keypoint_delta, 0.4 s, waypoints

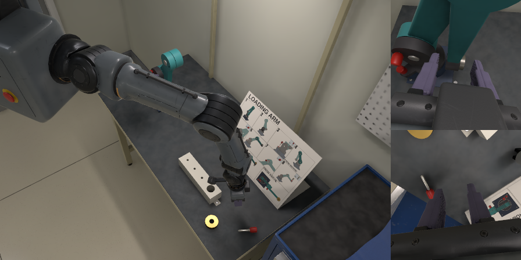R 159 1132 558, 13 99 4, -2 -3 100, 37. L -170 1035 1096, 59 61 53, 56 17 -81, 54. Base. Camera 1264, 0 79 62, 100 0 0

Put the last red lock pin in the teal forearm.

R553536438500499499500500499 L500500500499500501499499501 B500500500
